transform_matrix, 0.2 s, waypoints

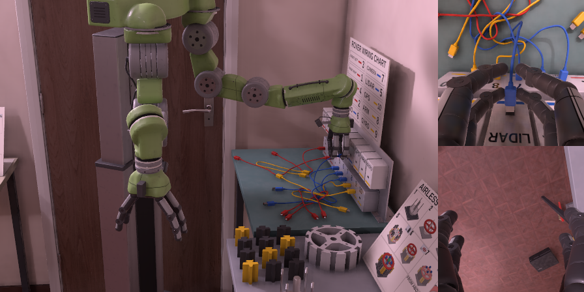R 296 -618 265, 0 0 -100, 100 7 0, 126, tips 18 -74 147, 18 74 147, -18 74 147, -18 -74 147. L 586 275 154, 0 -2 -100, -43 90 -2, 8, tips 18 12 146, 18 -11 147, -18 -14 147, -18 13 147. Base. Camera 847 -1629 918, -33 87 -37, 93 36 1
right matrix: -0.070 0.998 -0.002 0.296 0.998 0.070 0.002 -0.618 0.002 -0.001 -1.000 0.265; gripper: 0.126; thumb: 0.018 -0.074 0.147; index: 0.018 0.074 0.147; middle: -0.018 0.074 0.147; ring: -0.018 -0.074 0.147
left matrix: -0.903 -0.430 0.000 0.586 -0.430 0.902 -0.022 0.275 0.009 -0.020 -1.000 0.154; gripper: 0.008; thumb: 0.018 0.012 0.146; index: 0.018 -0.011 0.147; middle: -0.018 -0.014 0.147; ring: -0.018 0.013 0.147
base: 0.000 0.000 0.000

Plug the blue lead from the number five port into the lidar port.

right matrix: -0.077 0.997 -0.002 0.296 0.997 0.077 -0.001 -0.617 -0.001 -0.002 -1.000 0.265
left matrix: -0.903 -0.430 0.006 0.591 -0.430 0.903 -0.016 0.278 0.001 -0.017 -1.000 0.154; index: 0.018 -0.012 0.146; middle: -0.018 0.001 0.141; ring: -0.018 -0.003 0.140
